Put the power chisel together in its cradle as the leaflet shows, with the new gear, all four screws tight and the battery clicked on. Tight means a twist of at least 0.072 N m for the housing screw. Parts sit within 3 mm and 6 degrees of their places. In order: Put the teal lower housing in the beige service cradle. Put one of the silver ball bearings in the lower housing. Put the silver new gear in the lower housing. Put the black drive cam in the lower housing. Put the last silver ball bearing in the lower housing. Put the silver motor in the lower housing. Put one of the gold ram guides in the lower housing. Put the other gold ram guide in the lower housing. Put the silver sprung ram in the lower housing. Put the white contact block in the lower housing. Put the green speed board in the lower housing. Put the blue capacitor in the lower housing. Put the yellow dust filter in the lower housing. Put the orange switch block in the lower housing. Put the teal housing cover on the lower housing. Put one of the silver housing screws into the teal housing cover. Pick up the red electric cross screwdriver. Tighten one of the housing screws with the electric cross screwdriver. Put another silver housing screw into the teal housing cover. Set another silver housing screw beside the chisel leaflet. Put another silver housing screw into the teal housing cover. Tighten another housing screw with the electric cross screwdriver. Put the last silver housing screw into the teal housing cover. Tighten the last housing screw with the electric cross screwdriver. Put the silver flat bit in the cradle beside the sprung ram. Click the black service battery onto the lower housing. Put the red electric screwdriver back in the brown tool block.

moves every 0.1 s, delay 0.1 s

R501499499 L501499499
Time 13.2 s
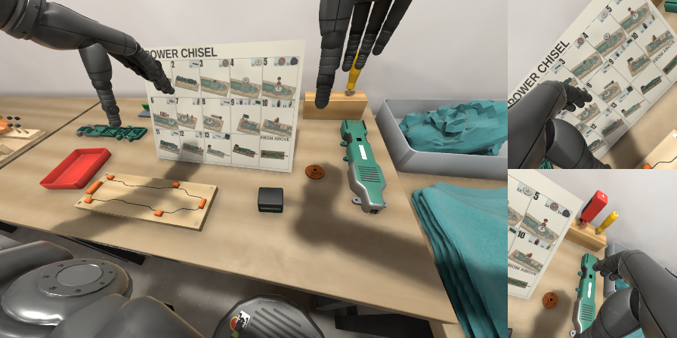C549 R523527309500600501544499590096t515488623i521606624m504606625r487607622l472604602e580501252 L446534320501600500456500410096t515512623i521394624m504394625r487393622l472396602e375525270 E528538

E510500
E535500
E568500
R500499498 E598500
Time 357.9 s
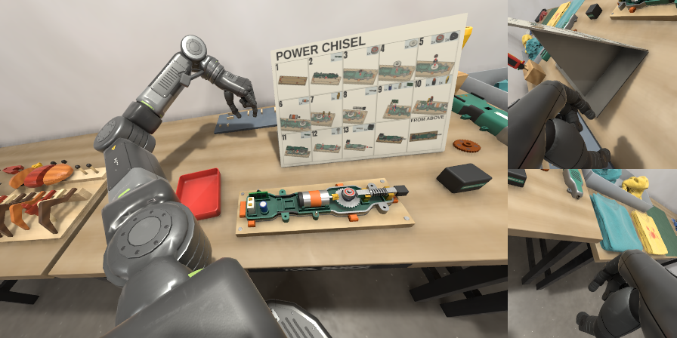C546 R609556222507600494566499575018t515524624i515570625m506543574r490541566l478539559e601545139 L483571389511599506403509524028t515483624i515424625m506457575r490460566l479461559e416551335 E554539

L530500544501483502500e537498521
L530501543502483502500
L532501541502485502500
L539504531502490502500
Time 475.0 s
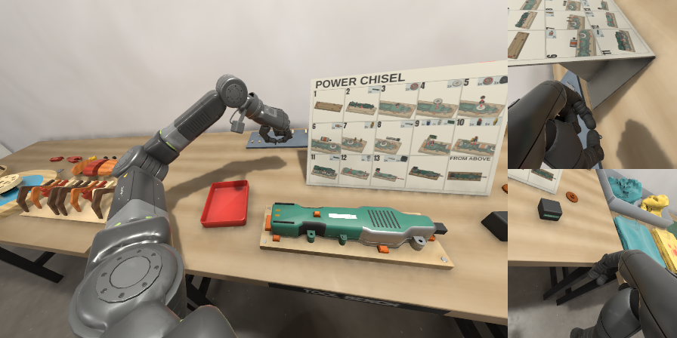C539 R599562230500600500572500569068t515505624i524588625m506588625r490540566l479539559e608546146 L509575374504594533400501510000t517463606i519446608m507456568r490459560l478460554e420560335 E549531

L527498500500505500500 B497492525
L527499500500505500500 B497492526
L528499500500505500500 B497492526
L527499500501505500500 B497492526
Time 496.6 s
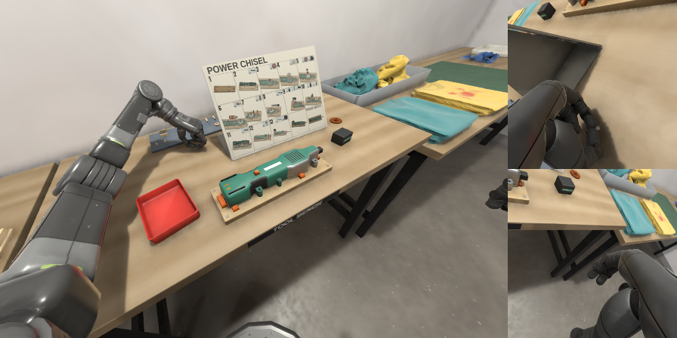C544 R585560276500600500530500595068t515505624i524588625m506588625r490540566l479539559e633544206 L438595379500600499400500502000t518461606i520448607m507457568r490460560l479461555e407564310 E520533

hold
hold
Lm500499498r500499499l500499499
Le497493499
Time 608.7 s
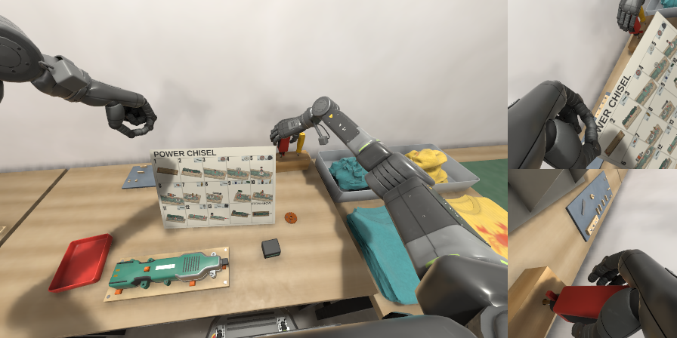C546 R531616401494589545401500487055t515512624i521582625m504582625r487583622l473584609e582575313 L432562335501600499453499412000t516457606i520451607m507457568r490459561l479460555e373551265 E494546

Rt500514499i500493500m500496500
R500499499t500503500i500498500m500499500
Rt500497500
Ri500502500
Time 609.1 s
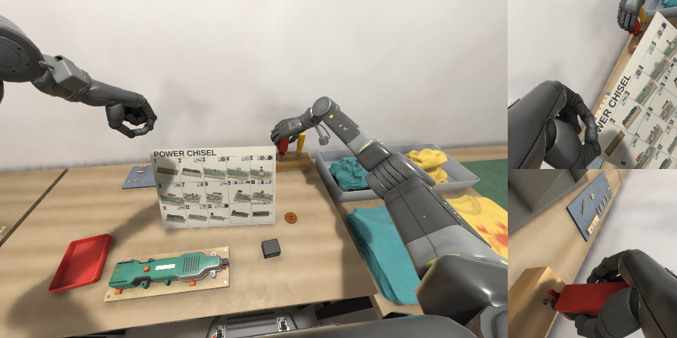C546 R531616401494589545401500487049t515516624i521579626m504580625r487582622l473583609e582575313 L432562335501600499453499412000t516457606i520451607m507457568r490459561l479460555e373551265 E494546

hold
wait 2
Rt500502500i500498500m500498500r500498500l500497500
Rt500505500i500495500m500495500r500495500l500495500
Ri500495500r500495500l500495500
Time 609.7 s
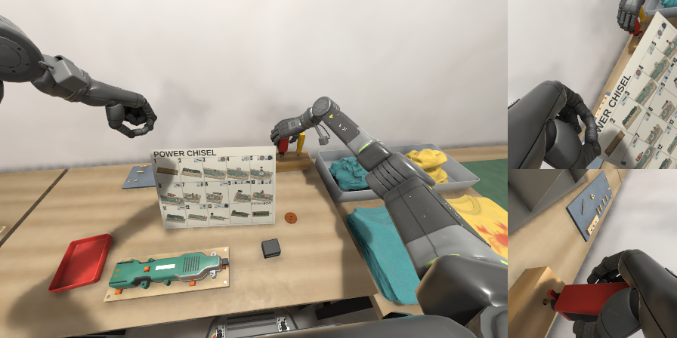C546 R531616401494589545401500487048t515515624i521578626m504578625r487579622l473580609e582575313 L432562335501600499453499412000t516457606i520451607m507457568r490459561l479460555e373551265 E494546

Rt500505500i500495500m500495500r500495500l500495500
Rt500504500i500494500m500495500r500494500l500495500
Ri500494500m500495500r500494500l500495500
Rt500504500i500497500m500499500r500494500l500495500
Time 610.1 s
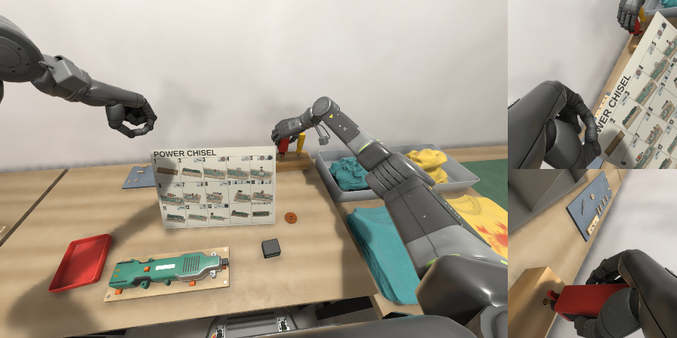C546 R531616401494589545401500487039t515518624i521572626m504573625r487573622l472574609e582575313 L432562335501600499453499412000t516457606i520451607m507457568r490459561l479460555e373551265 E494546

Rt501519496i500492498m500497499r500497499
Rt502533491i499485496m500494498r501495499
Rt503537487i499482494m500492497r501494498
Rt503537487i499479494m500489497r501494498l500499500
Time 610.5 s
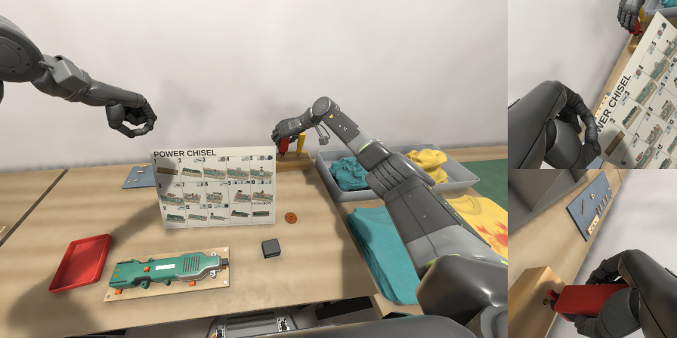C546 R531616401494589545401500487036t516521624i521572626m504572625r487572622l472570609e582575313 L432562335501600499453499412000t516457606i520451607m507457568r490459561l479460555e373551265 E494546

Rl500497500
Ri500478494m501489497
Rt502536487r500495499
hold
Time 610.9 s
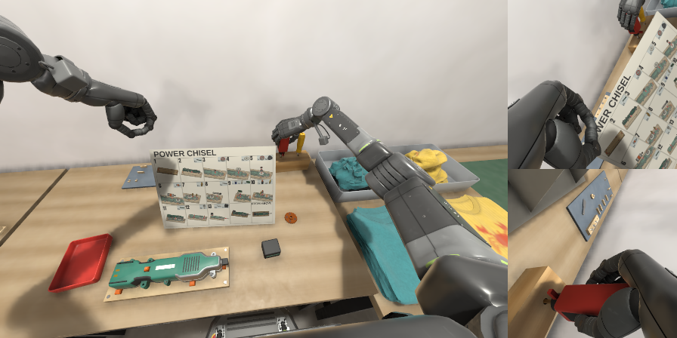C546 R531616401494589545401500487036t516521624i521572626m504572625r488572622l472568609e581575313 L432562335501600499453499412000t516457606i520451607m507457568r490459561l479460555e373551265 E494546

R500497499
R501494499
R501489500
R502484499
R501480498
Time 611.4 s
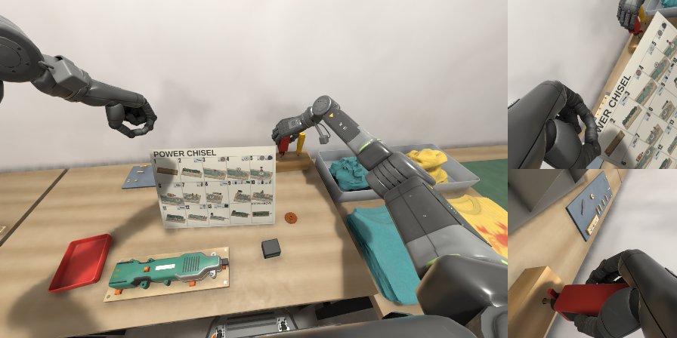C546 R531613401494589545401500487036t517521624i521572626m504572625r487572622l472568609e582574313 L432562335501600499453499412000t516457606i520451607m507457568r490459561l479460555e373551265 E494546

R501476498
R500475498
R499474498
R499475497
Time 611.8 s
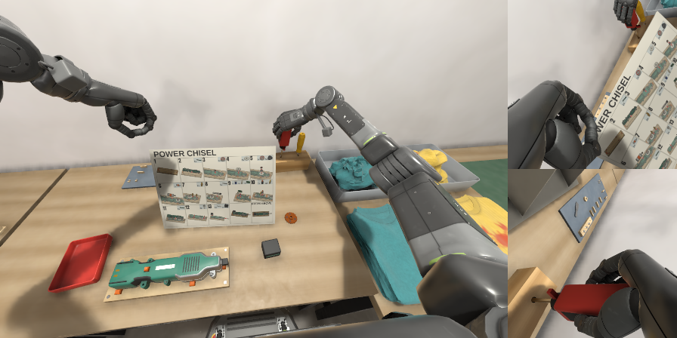C546 R531605401494589545401500487036t517521624i521572626m504572625r487572622l472568609e583570314 L432562335501600499453499412000t516457606i520451607m507457568r490459561l479460555e373551265 E494546

R500475498
R501477498
R501479498
R501483498t500536487
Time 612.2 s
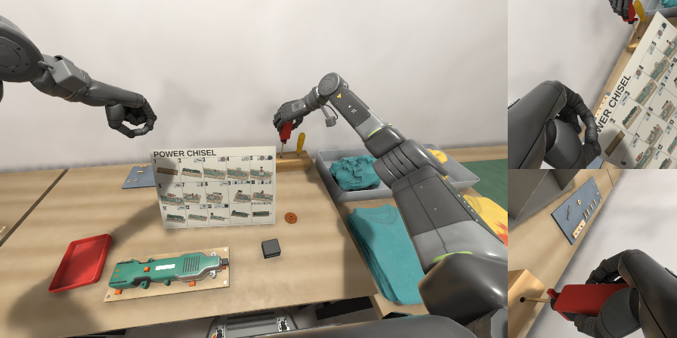C546 R531596401494589545401500487036t517521624i521572626m504572625r487572622l472568609e583566315 L432562335501600499453499412000t516457606i520451607m507457568r490459561l479460555e373551265 E494546

hold
hold
hold
hold
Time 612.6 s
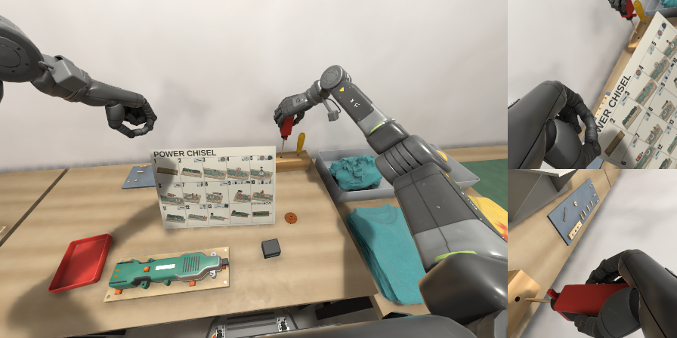C546 R531593401494589545401500487036t516521624i521572626m504572625r487572622l472568609e583565315 L432562335501600499453499412000t516457606i520451607m507457568r490459561l479460555e373551265 E494546

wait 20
Rt499536487r501495499
hold
hold
hold
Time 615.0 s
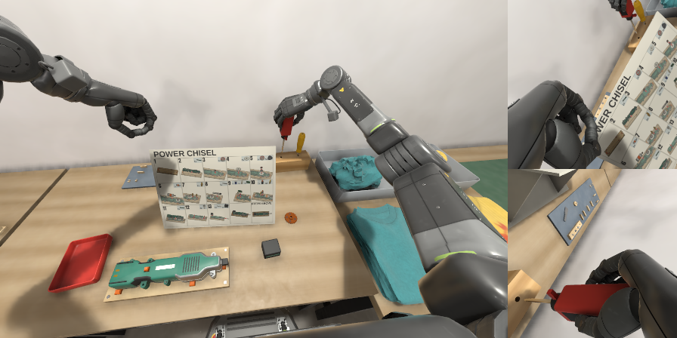C546 R532593401494589545401500487036t515521624i521572626m504572625r488572622l472568609e583565315 L432562335501600499453499412000t516457606i520451607m507457568r490459561l479460555e373551265 E494546

hold
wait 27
R503490488 L495499493
R506482476t501536487l501500500 L488500486500499500500
R511477461500499500500 L480500479500498500500
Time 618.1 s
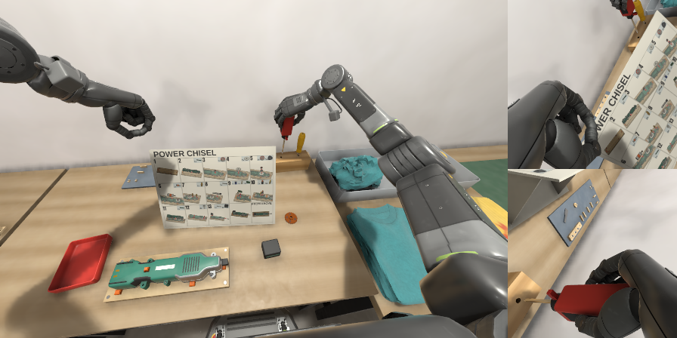C546 R533590396494589545401500487036t515521624i521572626m504572625r488573622l472568609e588565312 L429562332501600499453499412000t516457606i520451607m507457568r490459561l479460555e371551262 E494546

R512478451500498500500 L475499476500498500500
R511484445500496500500l501498500 L472498475500498500500
R508490443500495501500 L473498475500498500500
R506494444499495501500 L475498476500498500500
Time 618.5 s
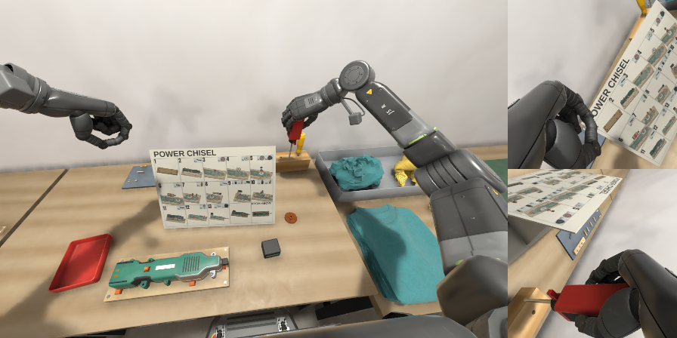C546 R537584373491589545402500481036t515521624i522572626m504572625r488572622l473567609e605567303 L417562322501600500456500410000t516457606i520451607m507457568r490459561l479460555e366552249 E494546

R506494445499496500500 L475498478500498500500
R507494446499496500500 L475499478500498500500
R508495445499495500500 L475500476500498500500
R508495444499495500500 L474500476500497500500
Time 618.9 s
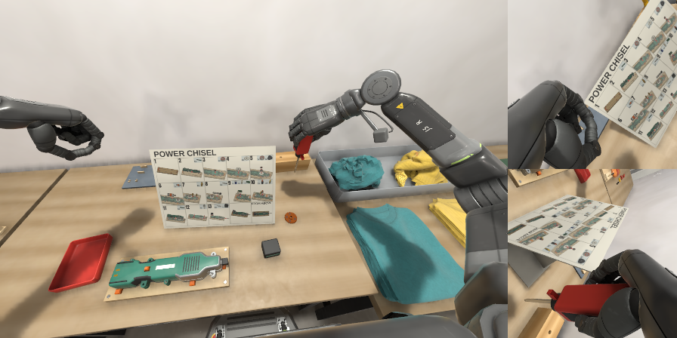C546 R540582354489589545403500476036t515521624i522572626m504572625r488572622l473567609e617567291 L408562314501600500459500409000t516457606i520451607m507457568r490459561l479460555e363552234 E494546

R505495445499495500500 L474499476
R491495452500493501500 L474498477500498501500
R474496460500492501500 L474498477500498501500
R457497473499492500500 L473498478499498500500
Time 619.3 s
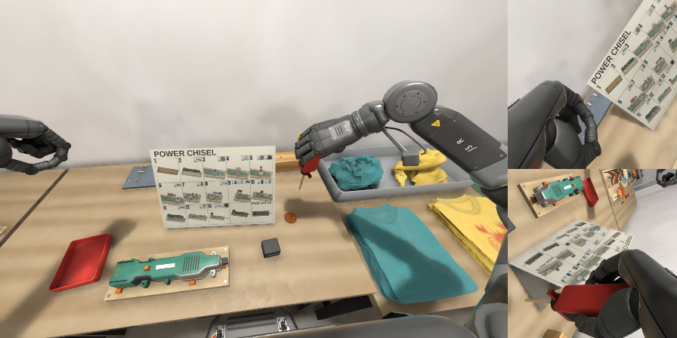C546 R536581334485589544405500467036t515521624i522572626m504572625r488572622l473567609e623565284 L397561305500600500462500408000t516457606i520451607m507457568r490459561l479460555e362551220 E494546

R447498484499492500500 L472499479499498500500
R444498490499492500500 L472499479500498500500
R445499491500492500500 L474499479500497500500e505500471
R447498491500492500500 L475499478
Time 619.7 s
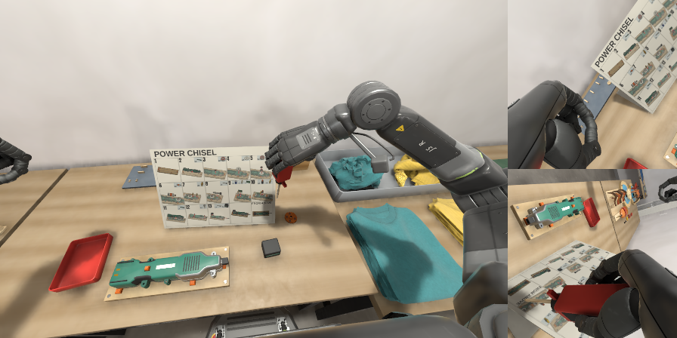C546 R514581328481589541410500457036t515521624i522572626m504572625r488572622l473567609e609568299 L386561295501600500465500406000t516457606i520451607m507457568r490459561l479460555e365550207 E494546

R450498491500492501500 L476499477500498500500
R449499490500492501500 L475499476500498500500
R448499489501493501500 L475499478500498500500
R448498490500493500500t502536487l500499500 L481500483500498500500
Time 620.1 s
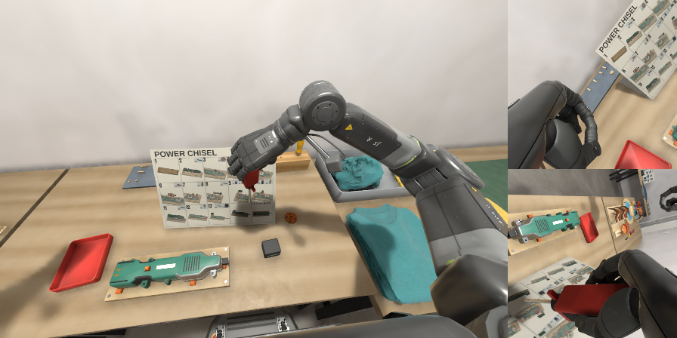C546 R488582323476589538416500446036t515521624i522572626m504572625r488572622l473567609e591569312 L374562285501600500468501405000t516457606i520451607m507457568r490459561l479460555e369550197 E494546

R449497492500492500500 L488500488
R449498493500492501500 L495500494
R450500493501493501500 L500499498
R462500494501494501500
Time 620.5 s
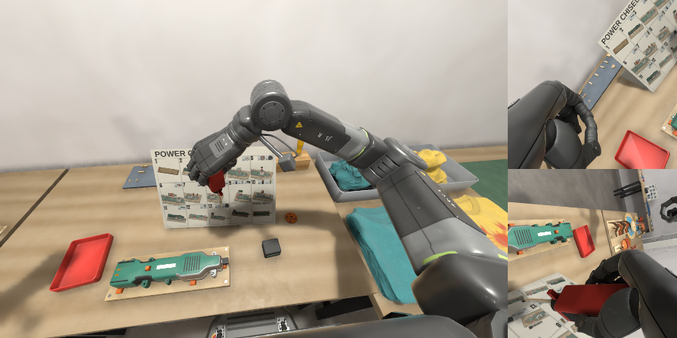C546 R470582320473589535421500438036t516521624i522572626m504572625r488572622l472567609e571567319 L372562283501600500468501405000t516457606i520451607m507457568r490459561l479460555e370550194 E494546

R474498495500496501500
R489498497500498501500
R498498498
R502498500
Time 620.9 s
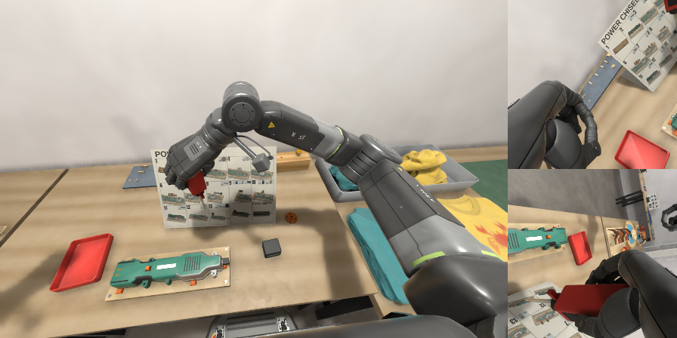C546 R462582318471589534424500435036t516521624i522572626m504572625r488572622l472567609e564567320 L372562283501600500469501405000t516457606i520451607m507457568r490459561l479460555e370550194 E494546

hold
hold
hold
hold
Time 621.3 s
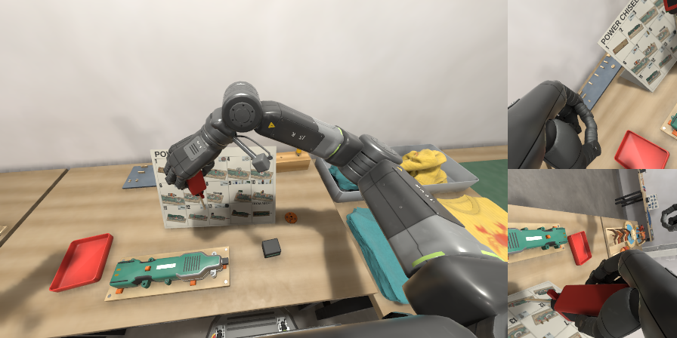C546 R462582319471589534424500435036t516521624i522572626m504572625r488572622l472567609e564567320 L372562283501600500468501405000t516457606i520451607m507457568r490459561l479460555e370550194 E494546

R502499500 L501499501
hold
hold
R501498500
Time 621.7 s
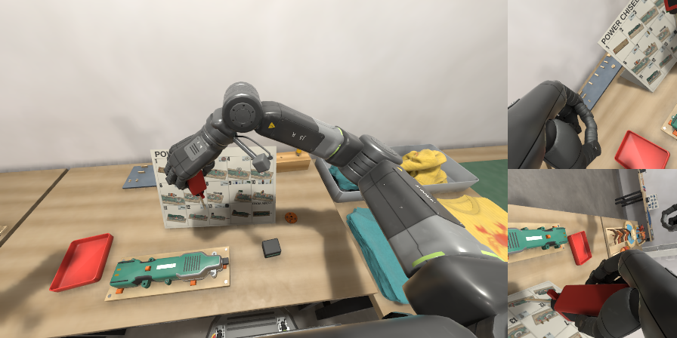C546 R462582319471589534424500435036t516521624i522572626m504572625r488572622l472567609e564567320 L372562283501600500469501405000t516457606i520451607m507457568r490459561l479460555e370550194 E494546

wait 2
B498502496
B495505489
B492510479
B488514471
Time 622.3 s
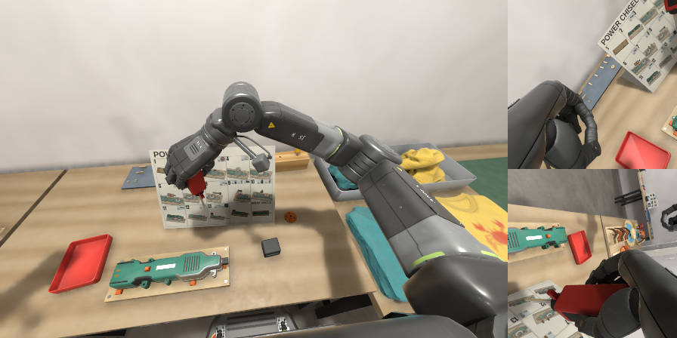C546 R462582319470589534424500435036t516521624i522572626m504572625r488572622l472567609e563567318 L372562283501600500468500405000t516457606i520451607m507457568r490459561l479460555e369550194 E494546

B484519462
L500499497 B482523454
B479527446
B476530439
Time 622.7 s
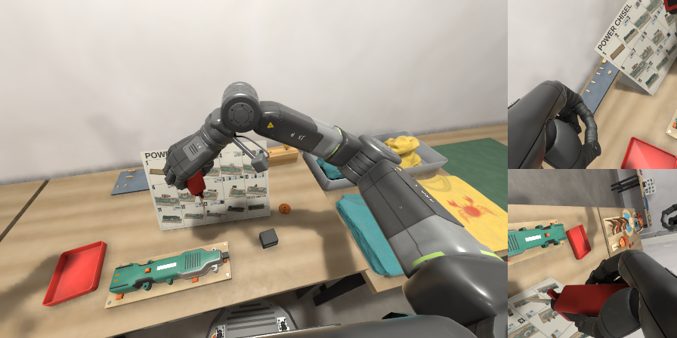C546 R462582319471589534424500435036t516521624i522572626m504572625r488572622l472567609e563567317 L372562283501600500469501405000t516457606i520451607m507457568r490459561l479460555e368550195 E494546

B474533433
B472536428
B471538425
B470540420
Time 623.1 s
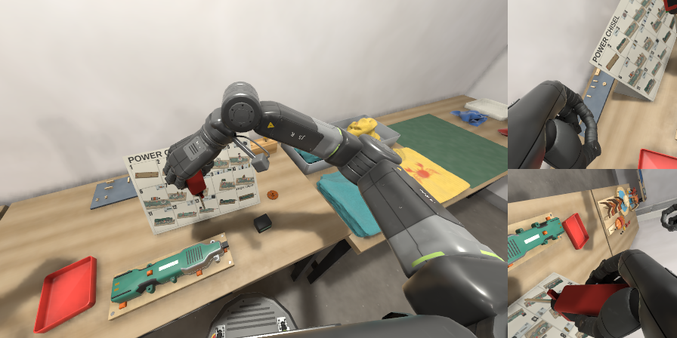C546 R462582319470589534424500435036t516521624i522572626m504572625r488572622l472567609e564567316 L372562283501600500469501405000t516457606i520451607m507457568r490459561l479460555e367550196 E494546

B469540419
B468542416
B468542416
B469542417
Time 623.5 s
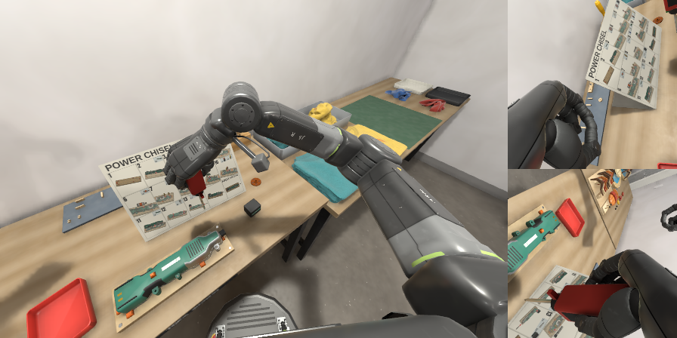C546 R462582319470589534424500435036t516521624i522572626m504572625r488572622l472567609e564567316 L372562283501600500469501405000t516457606i520451607m507457568r490459561l479460555e367550196 E494546

B469540419
B470540421
Rr500495499l502499500 B471537425
B473535429
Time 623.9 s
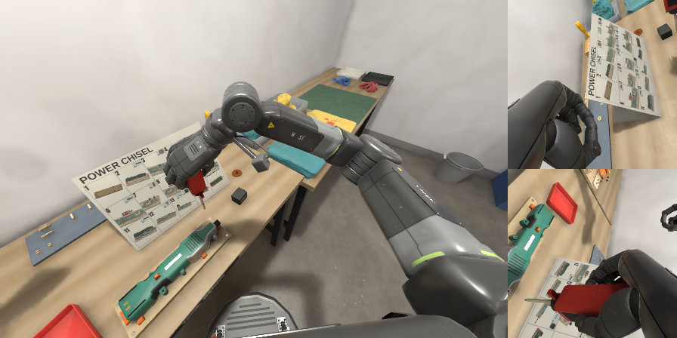C546 R462582319470589534424500435036t516521624i522572626m504572625r488572622l472567609e564567317 L372562283501600500469501405000t516457606i520451607m507457568r490459561l479460555e367550196 E494546

B475532435
B477530441
B479526448
B482521456
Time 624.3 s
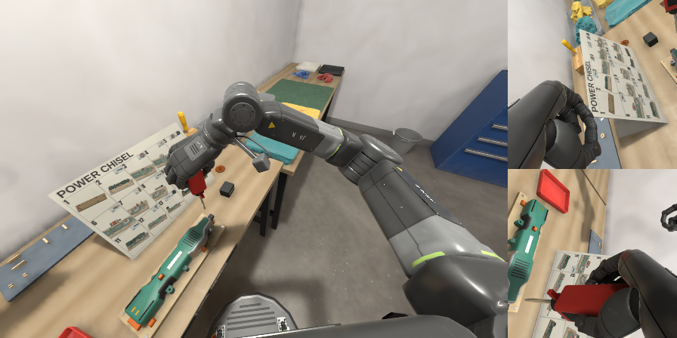C546 R462582319471589534424500435036t516521624i522572626m504572625r488572622l473567610e564567318 L372562283501600500468501405000t516457606i520451607m507457568r490459561l479460555e369550195 E494546

B485517464
B489514472
B492510480
B496505490
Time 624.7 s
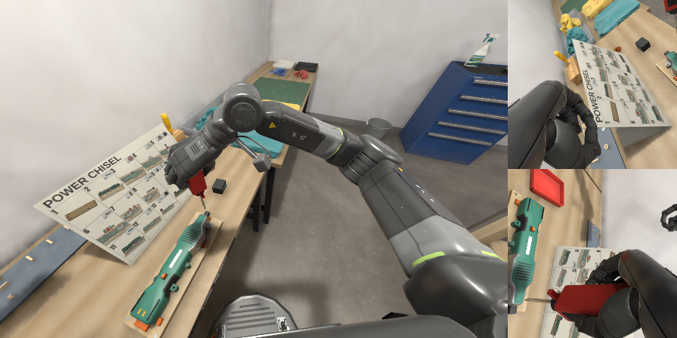C546 R463582319470589535424500435036t516521624i522572626m504572625r488572622l473567610e564567320 L373562283501600500468501405000t516457606i520451607m507457568r490459561l479460555e370550195 E494546

hold
Rl500499499
hold
hold
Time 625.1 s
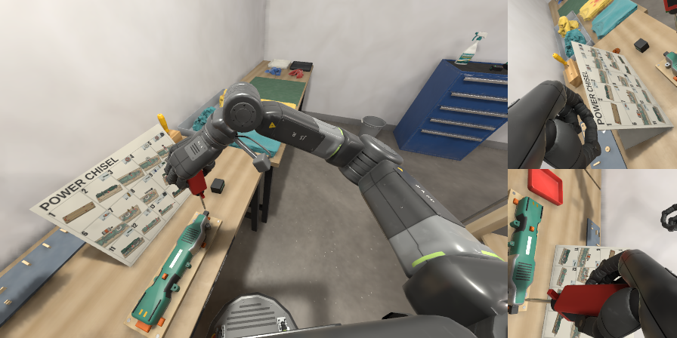C546 R462582319470589534424500435036t516521624i522572626m504572625r488572622l473567609e564567320 L372562283501600500468501405000t516457606i520451607m507457568r490459561l479460555e370550194 E494546

R500498499
hold
hold
hold
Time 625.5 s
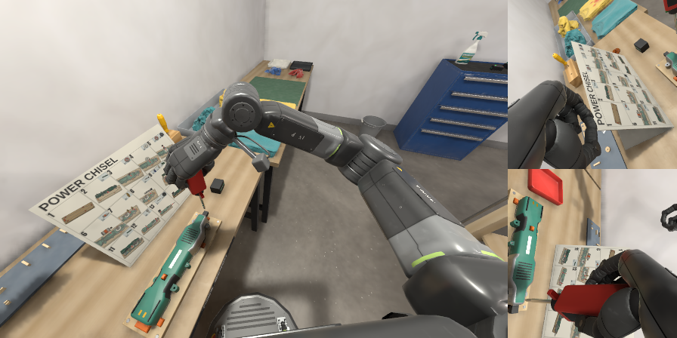C546 R462582319471589534424500435036t516521624i522572626m504572625r488572622l473567609e564567320 L372562283501600500468501405000t516457606i520451607m507457568r490459561l479460555e370550194 E494546

hold
hold
E512504
E538514
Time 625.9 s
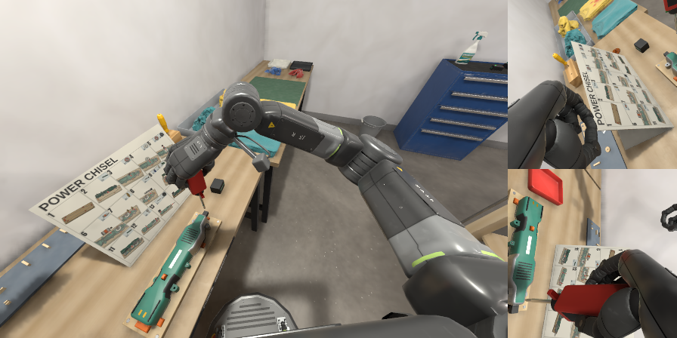C546 R463582319471589535423500436036t516521624i522572626m504572625r488572622l473567609e564567319 L373562284501600500468501405000t516457606i520451607m507457568r490459561l479460555e370550195 E495546

E571526
E596535
E603537
E588532
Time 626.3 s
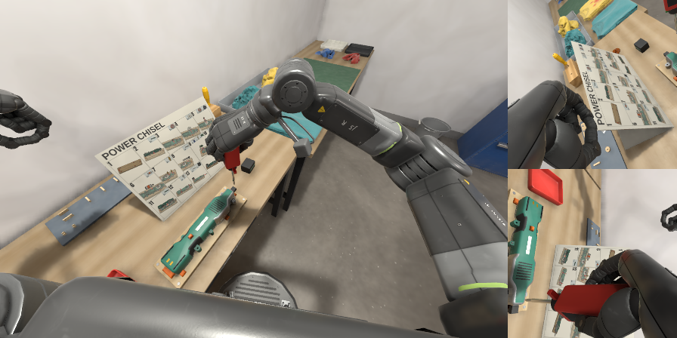C554 R496579328484589542406500465036t516521624i522572626m504572625r488572622l473567609e591564294 L399559325501600500438501422000t516457606i520451607m507457568r490459561l479460555e366547242 E514553

E557521
hold
hold
hold
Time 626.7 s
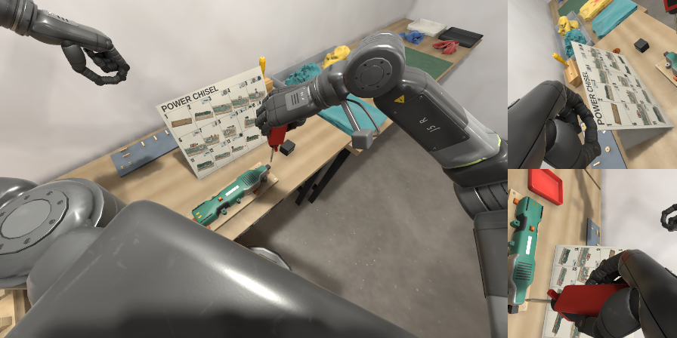C558 R515578328493589545401500484036t516521624i522572626m504572625r488572622l473567609e602563276 L419558344501600500424501435000t516457606i520451607m507457568r490459561l479460555e371546269 E526557

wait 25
Rm500488496
hold
hold
hold
hold
R499504498
R497510497500499500500
R496516497
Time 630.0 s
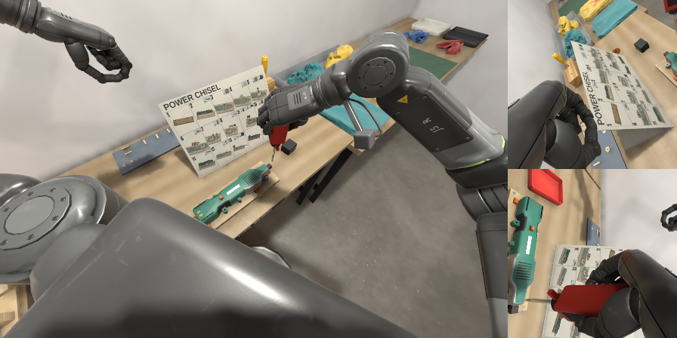C558 R515579328493589545401500485036t516521624i522572626m504572625r488572622l473567609e602564276 L420558344501600500424501436000t516457606i520451607m507457568r490459561l479460555e371546270 E526557

R496519497500499500500
R496522497
R496523497501499500500
R498523496
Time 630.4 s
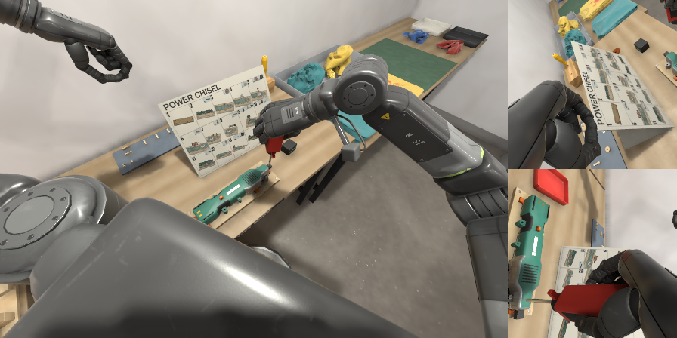C558 R512589327492589545401500483036t516521624i522572626m504572625r488572622l473567609e602570275 L420558344501600500424501435000t516457606i520451607m507457568r490459561l479460555e371546270 E526557

R499522496
R501516498
R501510499
R501504500
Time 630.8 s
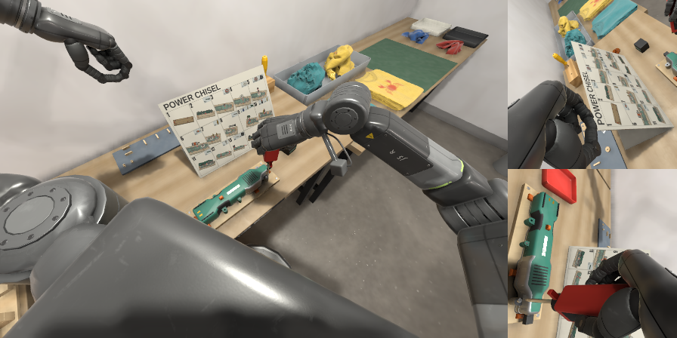C558 R512597326492589545402500483036t516521624i522572626m504572625r488572622l473567609e602574273 L420558344501600500424501436000t516457606i520451607m507457568r490459561l479460555e371546270 E526557

hold
Rt500537486
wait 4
R501498499
hold
hold
hold
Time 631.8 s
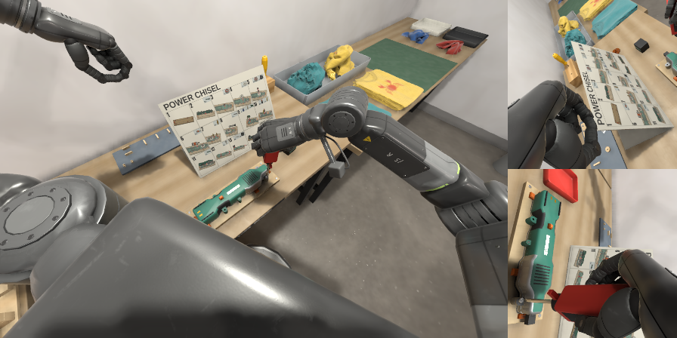C558 R512597327492589545402500483035t516521624i521572626m504572625r488572622l473567609e602574273 L420558344501600500424501436000t516457606i520451607m507457568r490459561l479460555e371546270 E526557

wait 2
R501501499
R501504500
R501505500
R500504500
R501504499
